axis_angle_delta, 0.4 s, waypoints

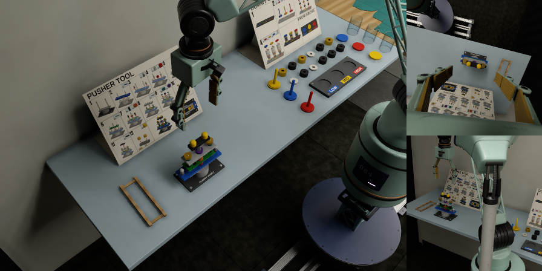R 654 -421 323, 0 0 -100, 100 9 0, 134. Base. Camera 1187 209 1197, -42 -48 -77, -75 66 0

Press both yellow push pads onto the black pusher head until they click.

position: 0.0 0.0 0.0; rotation: -0.98 -0.13 0.15 0.1; gripper: 17.6
base: 0.0 0.0 0.0
